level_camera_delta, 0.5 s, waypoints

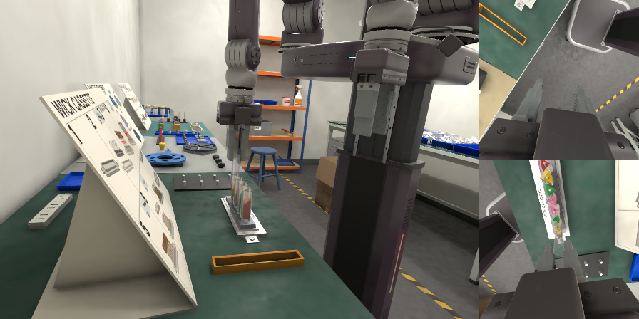R 2 154 658, 0 100 0, -97 0 -25, 18. L 232 52 495, 0 100 0, 76 0 65, 50. Base. Camera 284, 2 24 97, 100 -6 0

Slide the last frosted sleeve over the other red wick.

R500503499500500500497 L500500500500499500500
